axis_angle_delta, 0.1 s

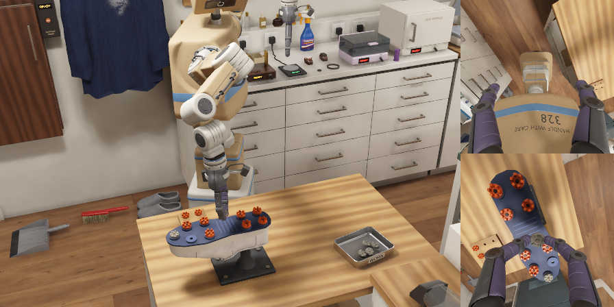R 144 -730 1031, 11 -2 -99, 1 -100 3, 19, tips 0 -18 146, 0 18 146. L 283 -28 1268, 0 0 -100, 0 -100 0, 126, tips 0 75 146, 0 -74 147. Base. Camera 362 -1873 1880, -14 86 -50, 99 14 -4

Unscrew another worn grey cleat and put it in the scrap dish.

right position: 3.8 2.1 -0.1; rotation: 0.06 -0.80 -0.60 3.3; gripper: 0.4; thumb: 0.0 1.3 -0.5; index: 0.0 -2.0 -0.8
left position: 0.0 0.0 0.0; rotation: -0.94 -0.35 -0.03 0.1
base: 0.0 0.0 0.0
